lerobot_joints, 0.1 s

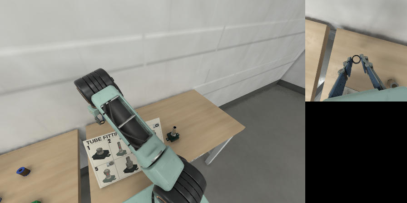R joints -23 55 -12 76 18 41 -26, 652 194 123, 16 9 -98, 51 -86 0, 31. Torso joints 444. Base. Camera -5 97 788, 67 -34 -66, -45 -89 0
{"j1.pos": -23.3, "j2.pos": 55.4, "j3.pos": -11.8, "j4.pos": 75.5, "j5.pos": 18.5, "j6.pos": 40.9, "j7.pos": -26.1, "grip.pos": 23, "t1.pos": 444.1, "forward.pos": 0.0, "left.pos": 0.0, "turn_left.pos": 0.0}

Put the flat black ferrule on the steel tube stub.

{"j1.pos": -17.9, "j2.pos": 51.8, "j3.pos": -9.3, "j4.pos": 80.6, "j5.pos": 17.6, "j6.pos": 40.1, "j7.pos": -34.3, "grip.pos": 18, "t1.pos": 444.2, "forward.pos": -0.1, "left.pos": 0.2, "turn_left.pos": 0.0}
